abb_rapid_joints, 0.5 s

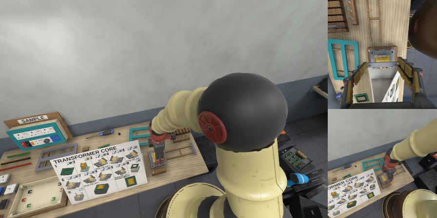R joints -19 -2 27 125 7 28 -78, 378 138 908, 0 6 -100, -100 -3 0, 95. Torso joints 186. Base. Camera 51 175 1674, 64 -15 -75, -22 -97 0
MoveAbsJ [-19.3,-2.2,27.4,125.2,6.5,28.5,-78.0], vmax, fine, tool0;
g_MoveTo 95.5;
Set_torso [185.5];
Set_base [0.0,0.0,0.0];

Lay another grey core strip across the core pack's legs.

MoveAbsJ [-24.4,0.1,28.2,123.2,8.0,27.0,-74.4], vmax, fine, tool0;
g_MoveTo 91.8;
Set_base [0.1,-0.1,0.0];
